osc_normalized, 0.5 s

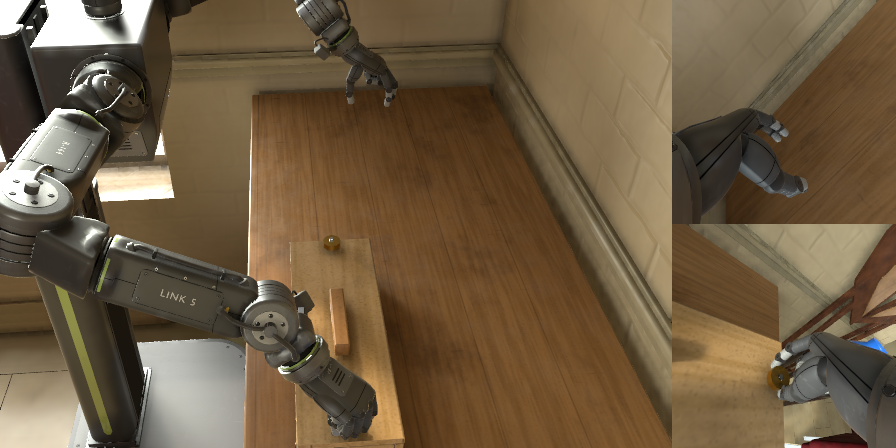R 406 -601 112, 0 1 -100, 89 -45 0, 5, tips 0 28 104, 26 53 105, 6 38 58, -8 35 52, -18 34 46. L 510 112 193, 0 0 -100, -99 12 0, 60, tips 12 -3 104, 20 -75 106, 6 -76 105, -8 -34 55, -18 -33 50. Base. Camera 349 -1167 893, 6 78 -62, 100 -7 0

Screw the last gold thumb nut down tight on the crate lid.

[0.000, 0.000, 0.000, 0.000, 0.000, 0.000, 1.00, 0.046, -0.005, -0.019, -0.038, 0.013, -0.004, 0.000, 0.000, 0.000, 0.000, 0.000, 0.000, 0.000, 0.000, 0.000, 0.000, 0.000, 0.000, 0.000, 0.000, 0.000, -0.49, 0.000, 0.000, 0.000, 0.000, 0.000, 0.000, 0.000, 0.000, 0.000, 0.000, 0.000, 0.000, 0.000, 0.000, 0.000, 0.000, 0.000, 0.000]
